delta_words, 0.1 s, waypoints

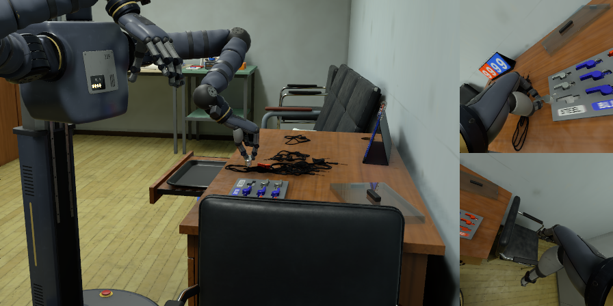R -155 117 1109, 0 100 0, 89 0 -46, 96, tips 15 -12 123, 21 106 124, 4 106 125, -13 107 122, -28 104 102. L 62 391 1528, 14 99 5, -99 15 -9, 0, tips 14 -38 124, 16 -55 126, 7 -45 63, -10 -43 56, -22 -42 51. Base. Camera 1234, 0 24 97, 100 -1 0

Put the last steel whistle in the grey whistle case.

R right 1 L right 10 down 25 near 30 tipaway 2 cw 12 tipright 5t502486495i502513495m500500501r500500500l500500500 B500500501
